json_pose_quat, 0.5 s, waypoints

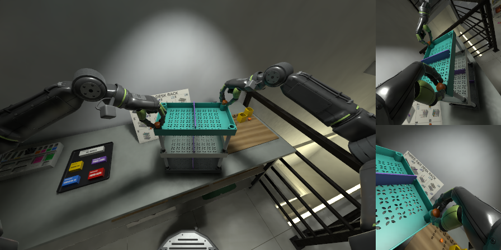R 608 -175 373, 17 18 -97, 77 59 25, 17, tips 16 29 124, 24 61 126, 6 61 125, -10 43 56, -22 42 51. L 453 119 372, 9 -12 -99, -47 87 -15, 16, tips 16 -34 123, 24 -64 125, 6 -66 126, -10 -43 56, -22 -41 51. Base. Head 0 43. Camera 106 0 689, 73 0 -68, 0 -100 0
{"right": {"position": [0.608, -0.175, 0.373], "rotation": [0.037, 0.437, 0.890, 0.121], "gripper": 0.017, "thumb": [0.016, 0.029, 0.124], "index": [0.024, 0.061, 0.126], "middle": [0.006, 0.061, 0.125], "ring": [-0.010, 0.043, 0.056], "little": [-0.022, 0.042, 0.051]}, "left": {"position": [0.453, 0.119, 0.372], "rotation": [0.030, -0.245, 0.967, -0.069], "gripper": 0.016, "thumb": [0.016, -0.034, 0.123], "index": [0.024, -0.064, 0.125], "middle": [0.006, -0.066, 0.126], "ring": [-0.010, -0.043, 0.056], "little": [-0.022, -0.041, 0.051]}, "base": [0.000, 0.000, 0.000], "head": [0.000, 0.749]}

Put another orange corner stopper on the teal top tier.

{"right": {"position": [0.612, -0.172, 0.368], "rotation": [0.011, 0.441, 0.895, 0.061], "gripper": 0.002, "thumb": [0.016, 0.035, 0.123], "index": [0.023, 0.057, 0.125], "middle": [0.006, 0.059, 0.124], "ring": [-0.010, 0.042, 0.059], "little": [-0.021, 0.041, 0.053]}, "left": {"position": [0.455, 0.115, 0.369], "rotation": [0.018, -0.244, 0.970, -0.004], "gripper": 0.001, "thumb": [0.017, -0.046, 0.119], "index": [0.022, -0.057, 0.123], "middle": [0.007, -0.060, 0.123], "little": [-0.021, -0.041, 0.051]}, "head": [0.002, 0.749]}
